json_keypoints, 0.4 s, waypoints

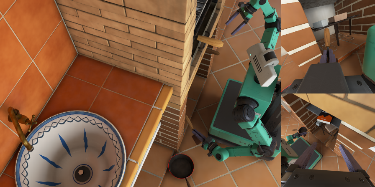R 295 -275 637, 46 46 -76, 59 -80 -13, 80. L 299 233 173, 89 -42 -17, -45 -88 -17, 7. Camera 168 1006 2136, 26 -40 -88, -91 -41 -8
{"right": {"points": [240.1, -330.9, 728.2, 265.7, -235.4, 643.8, 324.2, -315.3, 630.4]}, "left": {"points": [191.9, 284.2, 193.8, 292.5, 221.4, 171.0, 304.7, 245.1, 175.7]}}

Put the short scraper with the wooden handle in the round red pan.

{"right": {"points": [240.2, -330.9, 728.1, 265.8, -235.5, 643.6, 324.4, -315.4, 630.2]}, "left": {"points": [133.7, 322.7, 146.8, 241.9, 282.9, 112.2, 247.7, 302.1, 114.2]}}
